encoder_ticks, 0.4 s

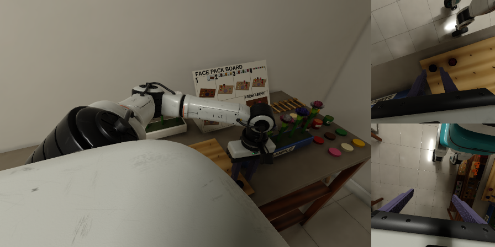R joints 99 42 -62 119 -65 115 -95, 331 -169 372, 0 0 -100, 0 100 0, 128. L joints 40 63 -50 106 -111 89 -65, 413 354 63, 0 0 -100, -98 17 0, 43. Torso joints 401. Base. Head 69 39. Camera 101 80 602, 28 72 -63, 93 -36 0
3179,2523,1341,3402,1305,3360,963,128,2497,2768,1478,3251,780,3059,1309,43,401,0,0,2048,2831,2491

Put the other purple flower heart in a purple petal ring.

3180,2523,1341,3402,1305,3360,963,128,2477,2756,1465,3231,758,3028,1305,43,401,0,0,2048,2831,2491
